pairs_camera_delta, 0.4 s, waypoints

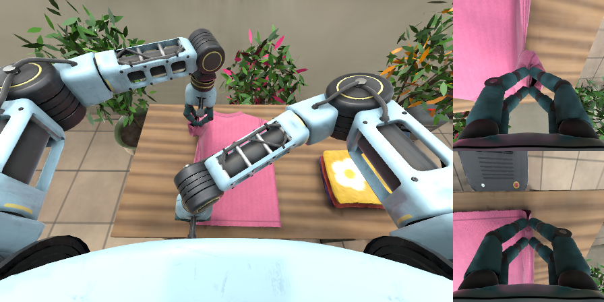R -93 169 492, -21 48 85, -98 -10 -18, 0, tips 19 -9 132, 19 7 132, -19 7 132, -19 -8 132. L -91 -106 573, -21 49 84, -98 -8 -20, 0, tips 19 8 131, 19 -7 132, -19 -6 132, -19 7 132. Base. Head 0 60. Camera 568, 0 -49 -87

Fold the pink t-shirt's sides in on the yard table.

R: position x=+7 y=+1 z=+1 rotation rx=-0.1 ry=-1.9 rz=+1.1 thumb thumb_x=+0 thumb_y=+24 thumb_z=-14 index index_x=+0 index_y=-34 index_z=-24 middle middle_x=+0 middle_y=-35 middle_z=-24 ring ring_x=+0 ring_y=+35 ring_z=-24 | L: position x=+21 y=+2 z=+3 rotation rx=-0.1 ry=+0.1 rz=+5.1 grip=+1 thumb thumb_x=+0 thumb_y=-24 thumb_z=-14 index index_x=+0 index_y=+34 index_z=-24 middle middle_x=+0 middle_y=+33 middle_z=-23 ring ring_x=+0 ring_y=-33 ring_z=-23 | base forward=+0 left=+0 turn_left=+0.0 | head pan=-0.1 tilt=-0.1
